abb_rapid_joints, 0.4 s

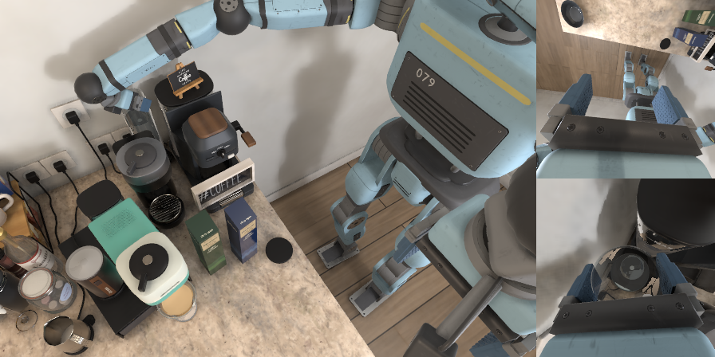R joints 88 30 -118 30 -88 104 143, 720 -579 306, -51 -35 -79, -57 82 0, 86. L joints 131 43 -104 87 -61 106 -135, 580 298 729, 0 0 -100, 0 -100 0, 94. Torso joints 566. Camera 787 286 1076, -30 -46 -84, -86 52 2
T_ROB_R: MoveAbsJ [87.7,30.1,-118.3,30.5,-87.8,104.4,142.5], vmax, fine, tool0;
T_ROB_R: g_MoveTo 85.7;
T_ROB_L: MoveAbsJ [131.1,42.6,-103.7,86.8,-60.7,106.3,-135.1], vmax, fine, tool0;
T_ROB_L: g_MoveTo 94.0;
Set_torso [565.8];

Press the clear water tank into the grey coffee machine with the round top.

T_ROB_R: MoveAbsJ [84.8,30.0,-117.9,30.1,-87.8,102.1,143.3], vmax, fine, tool0;
T_ROB_R: g_MoveTo 71.0;
T_ROB_L: MoveAbsJ [131.3,42.9,-103.6,87.1,-60.7,106.3,-135.1], vmax, fine, tool0;
